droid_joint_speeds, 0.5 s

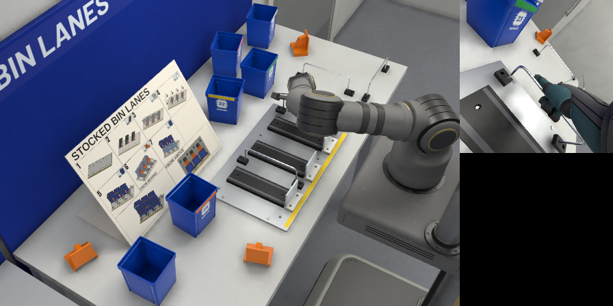R joints -42 75 -63 114 64 32 36, 418 -169 34, -4 10 -99, 5 -99 -10, 0, tips 54 81 66, 20 39 47, 4 38 45. Torso joints 594. Base. Camera 5 947 1159, 35 -58 -74, -86 -51 -1

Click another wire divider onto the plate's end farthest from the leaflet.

[-0.03, -0.05, -0.06, 0.03, -0.04, 0.04, 0.00, 1.00, -0.003, 0.001, 0.000, 0.000, 0.000, 0.000, 0.000, 0.000, 0.000, 0.001, 0.000, 0.000, 0.000]
